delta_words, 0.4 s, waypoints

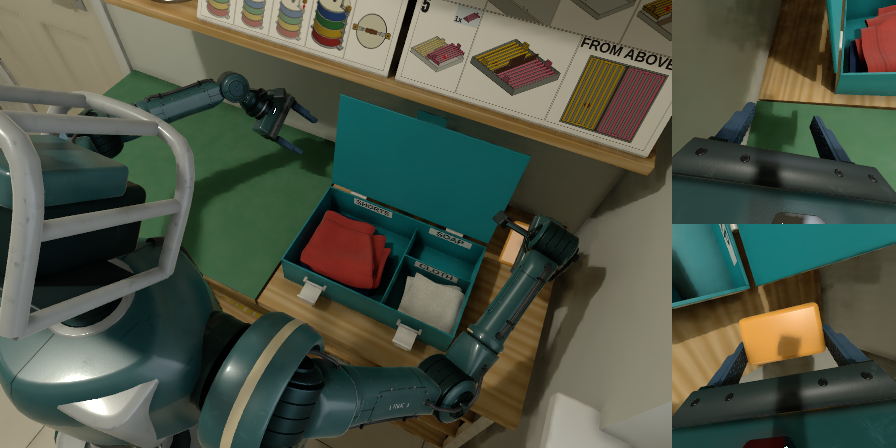R 410 795 503, 21 84 49, 38 -53 75, 98. L -73 769 816, 72 69 1, -41 44 -80, 77. Base. Camera 1679, 1 82 58, 100 -1 0

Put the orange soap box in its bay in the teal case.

R left 63 up 34 near 71 tipaway 2 cw 20 tipleft 10 close 6 B500500500
